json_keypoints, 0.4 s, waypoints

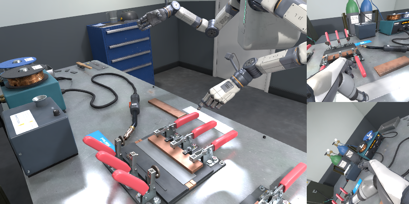R 527 -99 399, 3 99 -11, 98 -5 -20, 96, tips 15 -12 123, 21 106 124, 4 106 125, -13 107 122, -28 104 102. L 254 238 93, 39 -34 -86, -73 -69 -6, 57, tips 15 2 125, 15 -96 126, 6 -44 75, -10 -40 66, -21 -39 60. Camera 326 1082 547, 16 -87 -46, -99 -14 -8
{"right": {"points": [522.9, -218.5, 412.4, 470.0, -96.2, 410.8, 583.4, -102.4, 387.3], "thumb": [15.0, -11.9, 123.1], "index": [21.1, 105.6, 124.2], "middle": [4.0, 106.2, 125.3], "ring": [-12.5, 106.7, 121.6], "little": [-28.1, 104.4, 102.2]}, "left": {"points": [206.8, 277.9, 195.8, 225.8, 211.3, 90.6, 281.6, 264.0, 95.4], "thumb": [15.1, 2.0, 124.8], "index": [15.1, -96.2, 125.7], "middle": [6.4, -43.7, 74.6], "ring": [-9.7, -39.9, 66.1], "little": [-21.1, -39.3, 59.6]}}

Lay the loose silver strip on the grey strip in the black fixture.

{"right": {"points": [523.0, -218.4, 412.4, 470.1, -96.1, 410.9, 583.6, -102.4, 387.4]}, "left": {"points": [185.6, 253.7, 157.5, 198.6, 182.6, 54.1, 256.5, 234.8, 54.9], "thumb": [15.2, 2.1, 124.9], "index": [15.2, -96.7, 125.7], "middle": [6.4, -43.7, 74.7], "ring": [-9.9, -39.8, 65.6], "little": [-20.7, -39.4, 59.6]}}
